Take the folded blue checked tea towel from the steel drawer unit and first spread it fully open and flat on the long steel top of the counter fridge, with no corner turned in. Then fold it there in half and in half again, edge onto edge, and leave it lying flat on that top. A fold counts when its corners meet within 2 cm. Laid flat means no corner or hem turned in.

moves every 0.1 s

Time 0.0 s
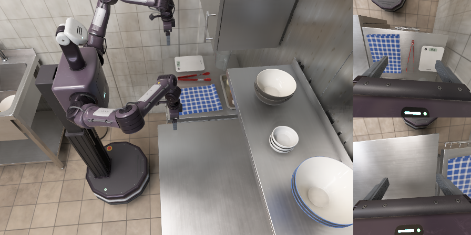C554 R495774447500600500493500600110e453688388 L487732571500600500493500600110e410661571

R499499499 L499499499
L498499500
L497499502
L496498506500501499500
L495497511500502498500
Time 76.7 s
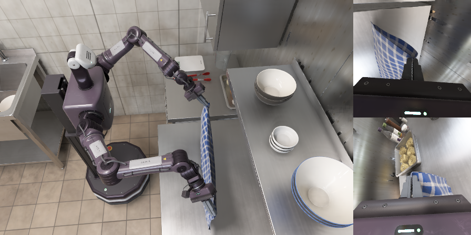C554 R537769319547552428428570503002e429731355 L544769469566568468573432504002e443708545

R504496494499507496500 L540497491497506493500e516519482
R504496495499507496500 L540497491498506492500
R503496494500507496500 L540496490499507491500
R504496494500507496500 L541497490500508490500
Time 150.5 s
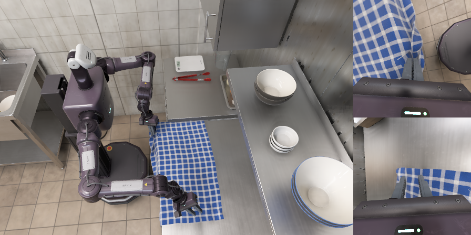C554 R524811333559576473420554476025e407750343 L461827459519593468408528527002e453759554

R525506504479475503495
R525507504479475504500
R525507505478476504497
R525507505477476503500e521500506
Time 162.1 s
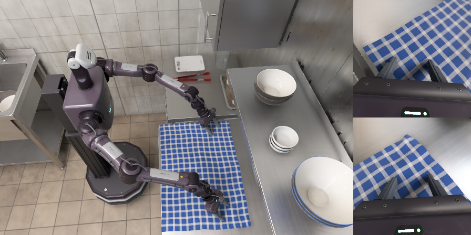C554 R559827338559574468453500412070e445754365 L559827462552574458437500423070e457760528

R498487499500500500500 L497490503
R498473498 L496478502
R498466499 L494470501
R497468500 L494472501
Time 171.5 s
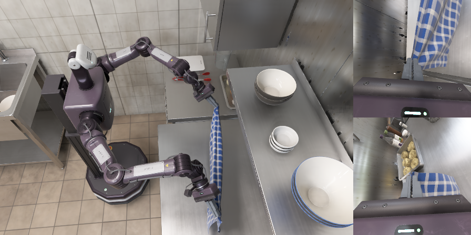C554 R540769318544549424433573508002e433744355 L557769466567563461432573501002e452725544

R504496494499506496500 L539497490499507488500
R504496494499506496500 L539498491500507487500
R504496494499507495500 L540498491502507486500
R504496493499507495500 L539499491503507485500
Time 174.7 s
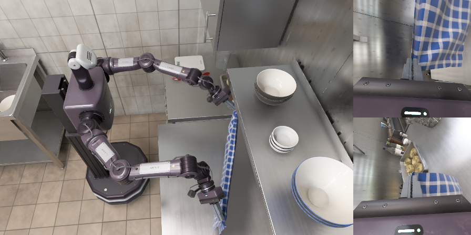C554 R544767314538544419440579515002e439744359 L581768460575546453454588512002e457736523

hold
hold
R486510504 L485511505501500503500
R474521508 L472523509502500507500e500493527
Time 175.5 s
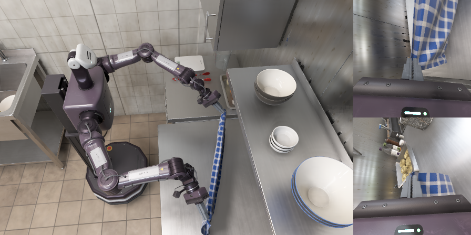C554 R528780318541541419442581511002e426749350 L564781464568558455442580515002e455732539

R473517507 L474516507501500506500
R473517507500501501500 L473517508502500506500
R473518507501501502500 L473518508502500506500
R473520507502502503500 L473520508502500507500
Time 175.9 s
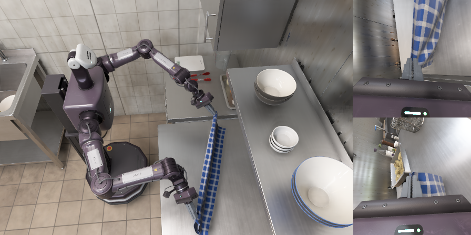C554 R517788321540543419440579513002e419751347 L553789467562565456435574516002e454731547

R473522507503501503500 L473522508502500508500
R473524507503500503500 L473524508502500508500
R472526507503500503500 L472526508502501508500
R472527508503499503500 L472528507502500509500
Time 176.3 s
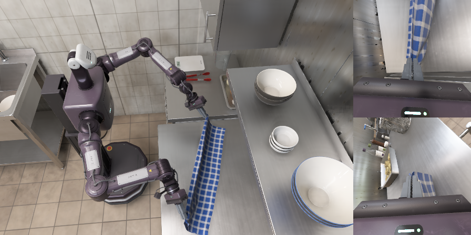C554 R505800324538548421437576516002e413752345 L541801470554573458426565518002e452732552

R472528508504498505500 L473529507502500509500
R473529507506497507500 L473529507503500509500
R473530507508496508500 L473529508503500509500
R473530507508495509500 L473530508502500509500
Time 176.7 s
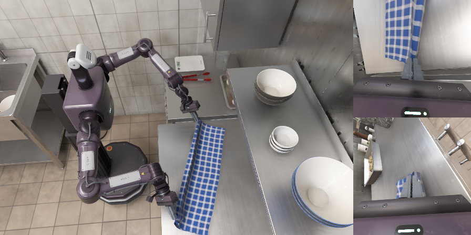C554 R494812327537558427429568519002e404751343 L531812472544581461419555520002e452735555

R474530507509495510500 L473531507502500510500
R476529507509495510500 L476529507502500509500
R486517505505496506500 L485518504502500505500
R495505502 L495505502501500502500
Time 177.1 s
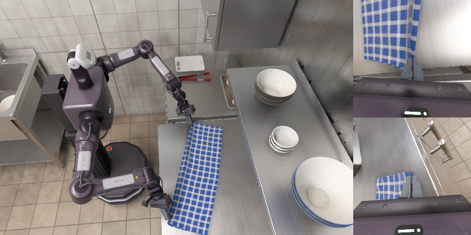C554 R485824329533570437420556520002e398749342 L521824475534587464413544522002e452739556

hold
hold
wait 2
R500498500
R501498499 L500499501
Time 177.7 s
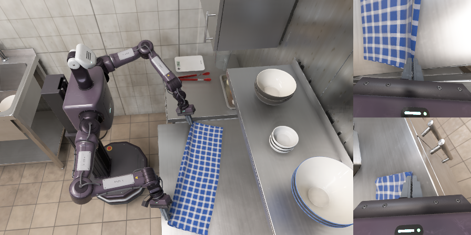C554 R485824329533570437420556520002e397749342 L521824475534587464413544522002e452739556

hold
R499499500
hold
R498499501501500501500
hold
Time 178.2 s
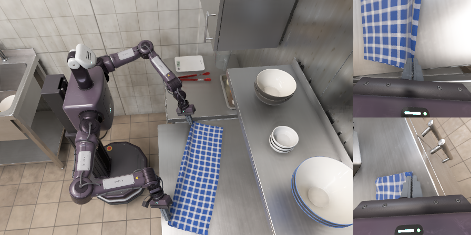C554 R485824329533571437419556520002e397749342 L522824475534587464413544522002e453739555

hold
R500499500499500499510 L499500501500500500510
R500499500499500499507 L499500501500500500507
L499499501
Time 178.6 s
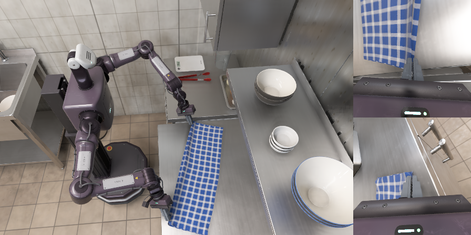C554 R486824329534570437420556520002e397749342 L522824475534587464413544522004e453739555

R498498501
hold
hold
R499499501500500500509 L499499500500500500509
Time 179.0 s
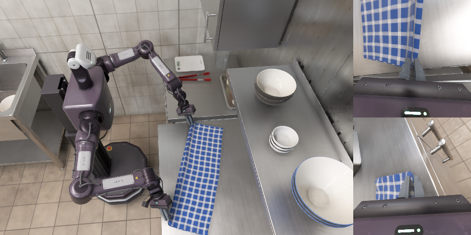C554 R486824329533570437420556520008e397749342 L522824475534587464413543522008e453739555

R500499501
hold
hold
hold
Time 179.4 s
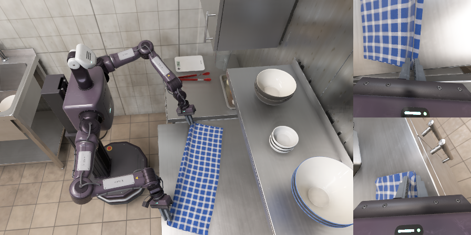C554 R486824329533570437420556520017e397749342 L522824475534587464413543522008e453739555

hold
R499498501500500500508 L499499501499500500508
hold
R499492501 L498493501
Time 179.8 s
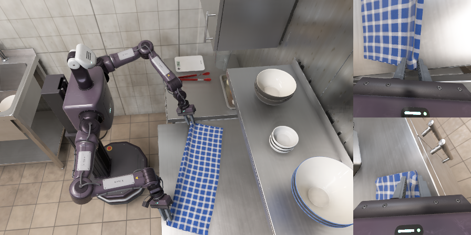C554 R486823329533570437420556520025e398749342 L522824475534587463413543522025e453739555

R499475501 L498476501
R502464504501498502500 L498464497499499499500
R509468511503494506500 L496467488497497497500
R515479517504491508505 L495478482496495496505
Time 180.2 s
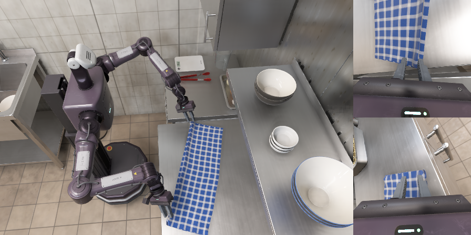C554 R488811331533573440416552517025e398749342 L521812472537585462413546519025e451734557

R516491517504491508500 L496491482495495497500
R515498515503491507500e520501503 L496498483495496497500
R513500515503491507500e518494503 L495501485495496497500e501503497
R512500515503491506500e517492504 L495501485495495497500e502507496
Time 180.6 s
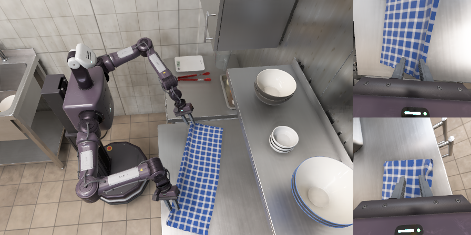C554 R495810337532580449409541508030e406749343 L520810464543580459414551509030e452734555

R514499517503489507500 L494501483494495497503e503509495
R523500525504483510500 L492501473490492496500
R532503534505477513505 L490502462485488496503
R535504537504473513500 L490503458483485497500
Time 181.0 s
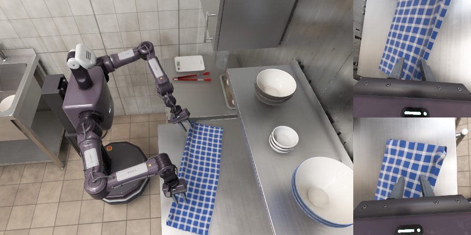C554 R505811348530587462405527486035e417746346 L516811451553571453417555489036e454740552

R536503538503471511500 L490502457482483498500
R534502538502471510500 L489501457481482500500
R534502538501471508504e537492523 L488502458480481502505
R535503538500470506500 L489502458480480503500
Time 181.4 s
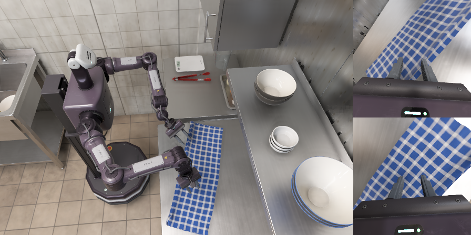C554 R521813365528593478417513446039e433743355 L512812432566557452425546452041e457752541

R535502538498469505500 L489502458480479504500
R535503538497469504500 L489502457480477506500
R535503538496470502505 L489503457480476508505
R535502537495470500500 L489503457481476510500
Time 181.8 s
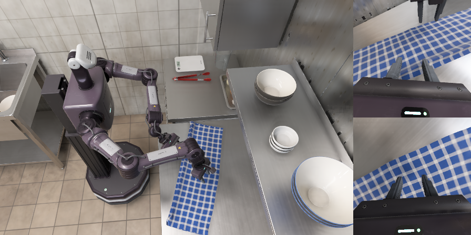C554 R538815382530595489451505413044e447741368 L508814412576551460445519418046e455767520

R531502534494472499500 L489502461484477510500
R518501522496483499500 L492501478490485506500
L496500494
hold
